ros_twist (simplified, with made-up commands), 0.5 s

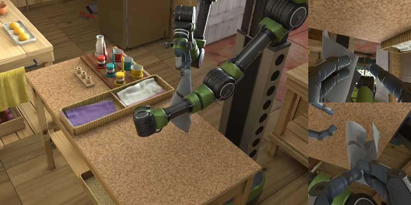R 417 41 353, -3 26 -97, -89 -45 -9, 0, tips 0 -4 142, 12 3 144, -12 4 145. L 535 37 177, -82 -28 -50, 32 -95 0, 30, tips 0 24 145, 12 -23 147, -12 -23 146. Base. Camera 1273 999 1183, -47 -63 -61, -82 57 3

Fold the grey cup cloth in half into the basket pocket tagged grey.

right_twist: {linear: {x: -0.001, y: 0.003, z: -0.001}, angular: {x: 0.00, y: 0.00, z: 0.00}}
right_gripper: {position: 0.000}
right_thumb: {thumb_x: 0.000, thumb_y: 0.000, thumb_z: 0.000}
right_index: {index_x: 0.000, index_y: 0.000, index_z: 0.000}
right_middle: {middle_x: 0.000, middle_y: 0.000, middle_z: 0.000}
left_twist: {linear: {x: 0.000, y: 0.000, z: 0.000}, angular: {x: 0.00, y: 0.00, z: 0.00}}
left_gripper: {position: 0.030}
left_thumb: {thumb_x: 0.000, thumb_y: 0.000, thumb_z: 0.000}
left_index: {index_x: 0.000, index_y: 0.000, index_z: 0.000}
left_middle: {middle_x: 0.000, middle_y: 0.000, middle_z: 0.000}
cmd_vel: {linear: {x: 0.000, y: 0.000}, angular: {z: 0.000}}
